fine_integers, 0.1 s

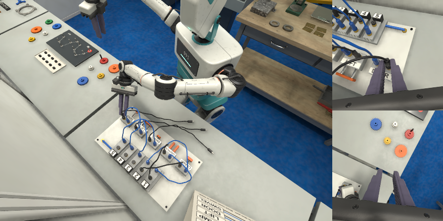R 477 -302 1221, 9 -9 -99, -76 -65 -1, 27. L 538 11 938, 42 49 -77, 76 -65 0, 14. Base. Camera 527 524 1767, -23 -44 -87, -89 45 0
47676,-30225,122138,28041,-12969,1817,2696,53755,1137,93783,-24644,-11301,-8951,1448,0,0,0

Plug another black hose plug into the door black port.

47674,-30229,122138,28041,-12970,1816,2696,53732,1141,93784,-24641,-11297,-8949,44,-1,1,2
